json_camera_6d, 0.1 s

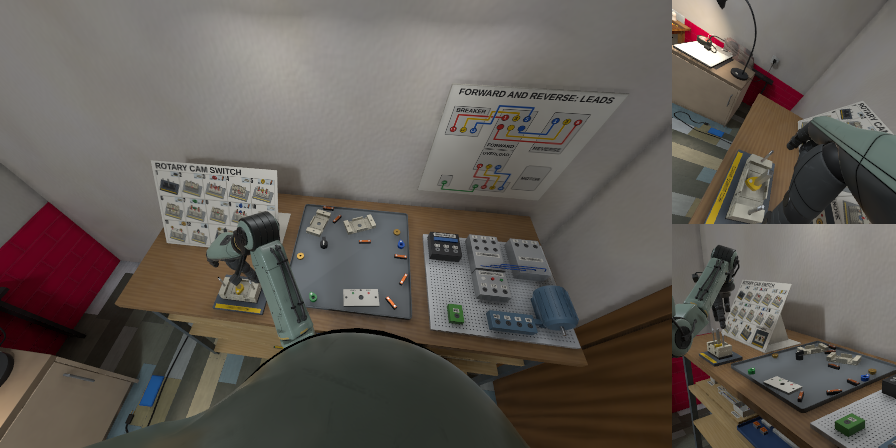R -285 132 778, 0 61 79, -93 -29 23, 83, tips 19 -12 147, 21 125 148, 7 54 95, -14 49 85. Base. Camera 833, 0 -61 -79
{"arm": {"position": [-0.285, 0.132, 0.778], "rotation": [-0.370, 0.735, -0.568, -0.929, -0.294, 0.225], "gripper": 0.083, "thumb": [0.019, -0.012, 0.147], "index": [0.021, 0.125, 0.148], "middle": [0.007, 0.054, 0.095], "ring": [-0.014, 0.049, 0.085]}, "base": [0.000, 0.000, 0.000]}

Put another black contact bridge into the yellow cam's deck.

{"arm": {"position": [-0.285, 0.132, 0.778], "rotation": [-0.370, 0.735, -0.568, -0.929, -0.293, 0.226], "gripper": 0.083, "thumb": [0.019, -0.013, 0.147], "index": [0.020, 0.125, 0.148], "middle": [0.007, 0.052, 0.089], "ring": [-0.014, 0.048, 0.080]}, "base": [0.000, 0.000, 0.000]}
